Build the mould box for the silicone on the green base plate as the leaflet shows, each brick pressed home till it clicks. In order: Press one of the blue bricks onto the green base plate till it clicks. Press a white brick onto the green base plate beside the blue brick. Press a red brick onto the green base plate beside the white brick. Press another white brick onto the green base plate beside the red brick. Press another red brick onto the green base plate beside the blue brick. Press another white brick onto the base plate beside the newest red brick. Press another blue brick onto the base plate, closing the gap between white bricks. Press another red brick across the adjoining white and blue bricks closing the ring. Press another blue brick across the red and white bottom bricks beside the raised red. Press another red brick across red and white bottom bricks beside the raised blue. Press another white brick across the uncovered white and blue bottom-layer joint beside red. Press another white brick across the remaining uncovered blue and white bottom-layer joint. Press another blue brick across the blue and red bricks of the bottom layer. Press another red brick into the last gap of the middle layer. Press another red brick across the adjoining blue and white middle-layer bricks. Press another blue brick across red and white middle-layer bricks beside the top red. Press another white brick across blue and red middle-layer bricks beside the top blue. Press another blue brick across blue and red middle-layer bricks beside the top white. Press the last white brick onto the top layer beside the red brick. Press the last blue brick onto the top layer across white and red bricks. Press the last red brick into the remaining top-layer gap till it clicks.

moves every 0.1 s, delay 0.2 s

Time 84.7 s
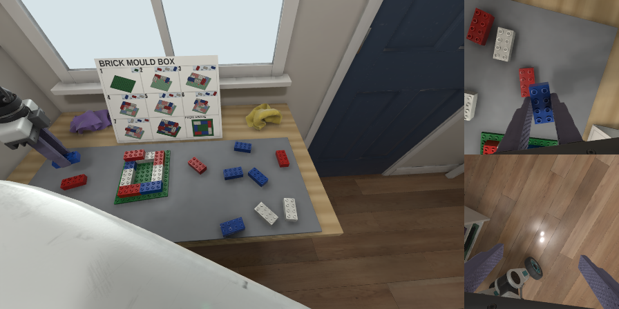C550 R636604228500600500538500408128e617533156 L377610333500600500458500591030e367527259 E522551

L555499516499509499500
L556499517500508499500
L556500516501507500500
L555502515500507500500
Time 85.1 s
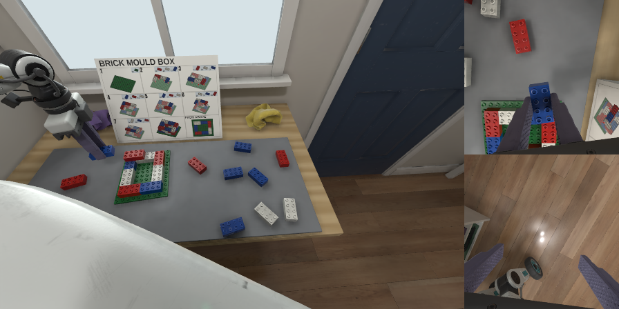C550 R636604228500600500538500408128e617533155 L401609340500600499470501596030e369531272 E522551

L551505515500507499500
L544507514500505499500
L533509510501503499500e514505523
L523510506501502500500e511504515
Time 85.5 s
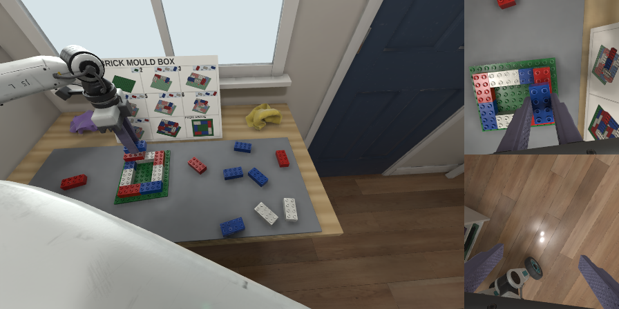C550 R636604228500600500538500408128e617533155 L424611347500600500480500598030e376537287 E522551

L512506503e506503508
hold
L500499501500500499500
hold
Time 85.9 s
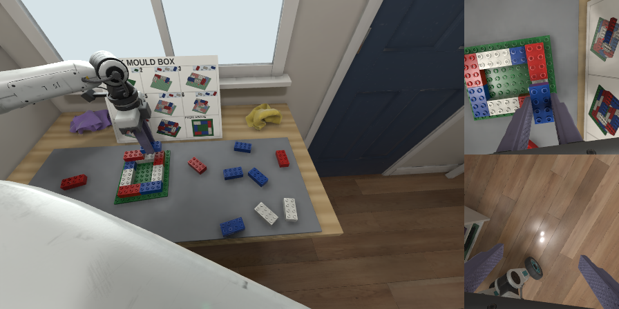C550 R636604228500600500538500408128e617533155 L433614349500600500483500598030e381539295 E522551

hold
L499503500
L499506500500501500500
L499509500
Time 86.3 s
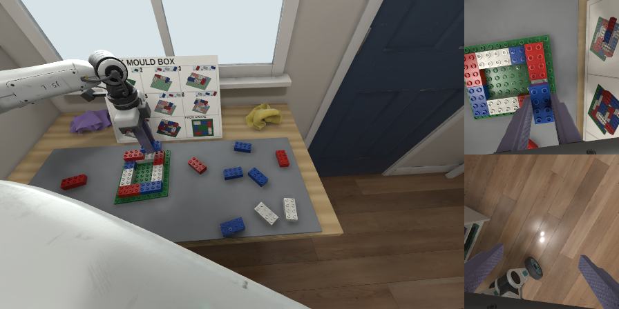C550 R636604228500600500538500408128e617533155 L433614349501600500483500598030e381539295 E522551

L499510500
L497511500
L496510500
L498508500
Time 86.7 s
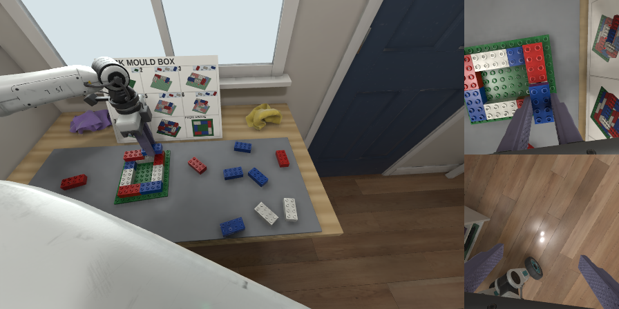C550 R636604228500600500538500408128e617533155 L432618349500600500484500599030e381540295 E522551

L498506500
L500504497
L501502495
L500502498
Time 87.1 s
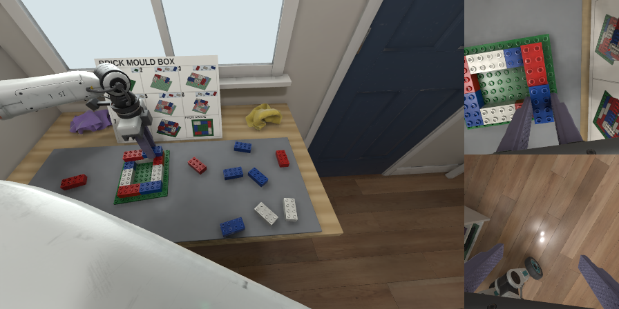C550 R636604228500600500538500408128e617533156 L431621349501600500483500599030e381540295 E522551

L500503502
L500509502
L500515501
L500515501
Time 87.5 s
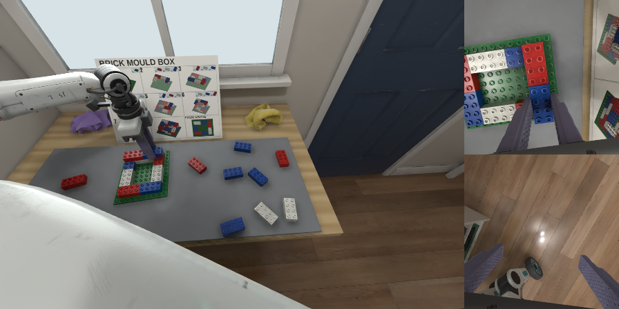C550 R636604229500600500538500408128e617533156 L432621349501600500483501599030e381540295 E522551

L500513501
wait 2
L500508501
L501503501500500500515
L501502501
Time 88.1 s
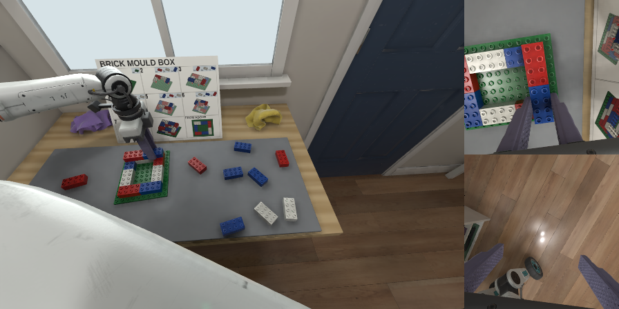C550 R635605229500600500538501408128e617533156 L431622350501600500483500599030e381541296 E522551

hold
hold
L501498500
L501490500
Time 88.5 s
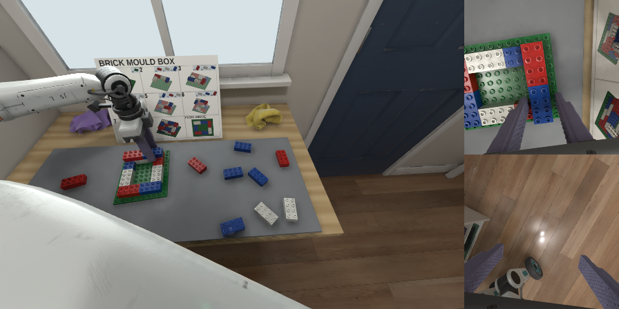C550 R636604228500600500538500408128e617533156 L432622349501600500483500599045e382541295 E522551

L503480500500502500500
L513473497500509500500
L525473494500518500500
L536481492500525501500
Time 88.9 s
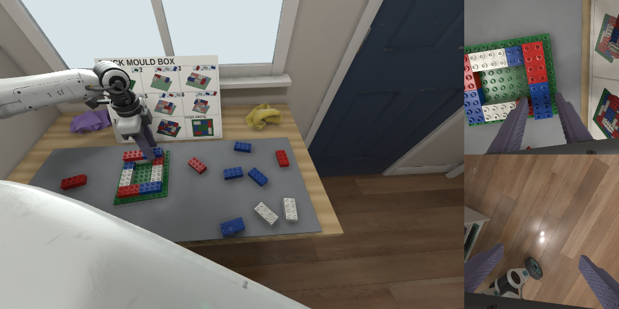C550 R636604228500600500538500408128e617533156 L432618349500600500484500599045e381540295 E522551

L542491491500529501500
L543497490500531500500e521502522
L541500490499531499500
L541500491500529499500
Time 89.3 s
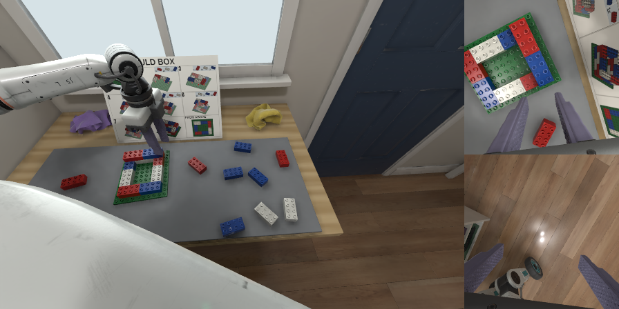C550 R636604228500600500538500408128e617533156 L447610346500600500519500598045e387540301 E522551

L539501492500525500500
L532502494500518500500
L523504496500511500500
L512503497500505499500
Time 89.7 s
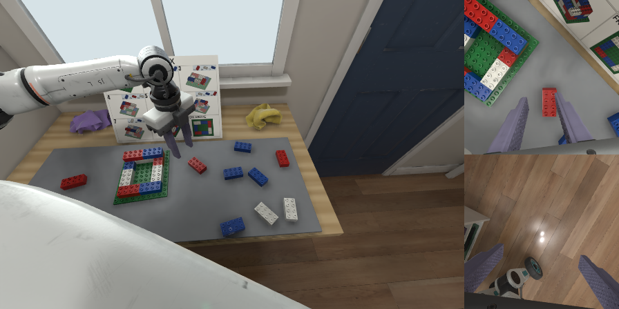C550 R636604228500600500538500408128e617533156 L464609341500600500559500581045e397542310 E522551

L504501499
L500500500500500500500
L500500500500500500500
L500502500
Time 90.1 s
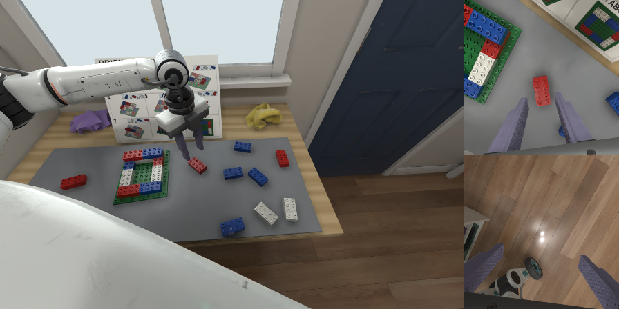C550 R636604228500600500538500408128e617533156 L471610340500600500567500574045e401543313 E522551

L500511499
L499522499
L500528500
L501529501
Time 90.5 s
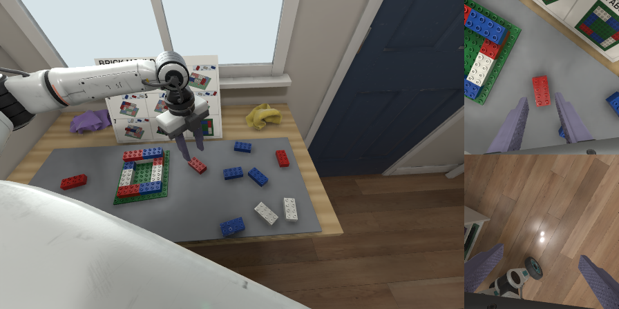C550 R636604228500600500538500408128e617533156 L471612340500600500567500574045e401544312 E522551

L501525500
L500519500
L499512500
L499508500500500500460
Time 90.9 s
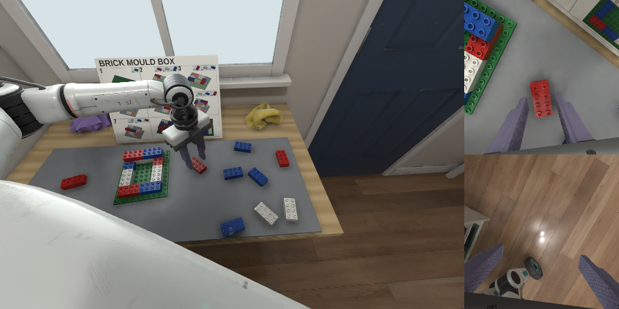C550 R636604228500600500538500408128e617533155 L471624340500600500567500574045e402548312 E522551

L500504500500500500460
L500501500500500500460
hold
hold
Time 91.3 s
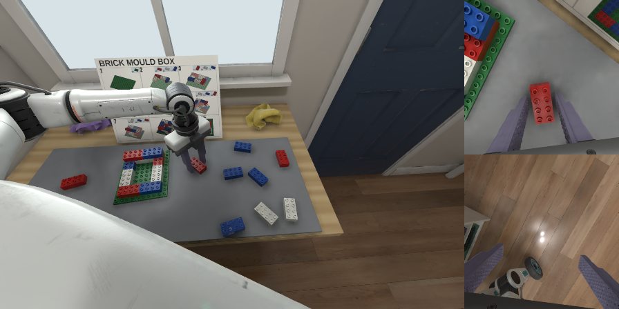C550 R636604228500600500538500408128e617533155 L471628340500600500567500574045e402550312 E522551

L500500500500500500469
L500498500
L500488500e499492501
L499477500500501500500
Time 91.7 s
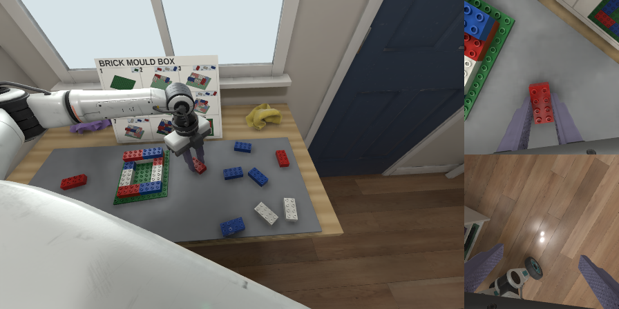C550 R636604228500600500538500408128e617533155 L470628340500600500567500574030e402550312 E522551

L492467499500508500500
L482462498500516500500
L464470496499525500500
L448485494499531500500
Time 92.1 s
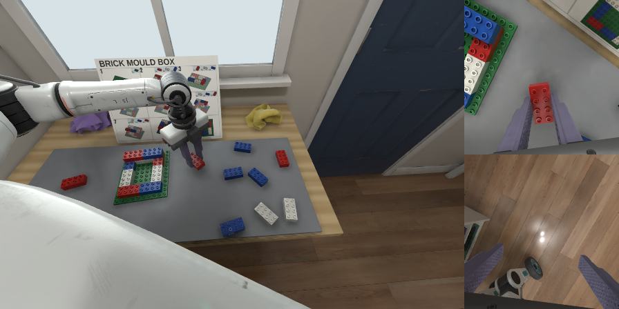C550 R636604228500600500538500408128e617533155 L469619340500600500571500571030e400546311 E522551

L444498495499530500500
L450505496500526501500
L463509497500519501500
L476510498500512501500
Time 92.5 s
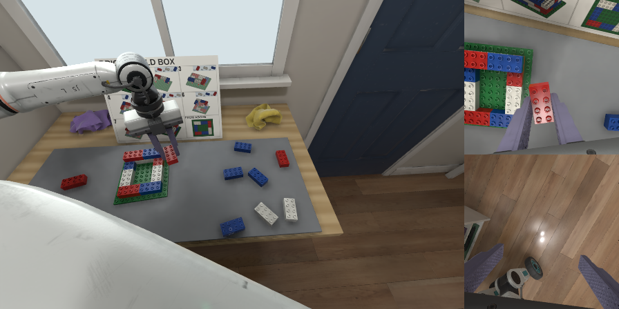C550 R636604228500600500538500408128e617533156 L449611338501600500593499536030e385540299 E522551

L488507499
hold
L500500500500500500500
hold
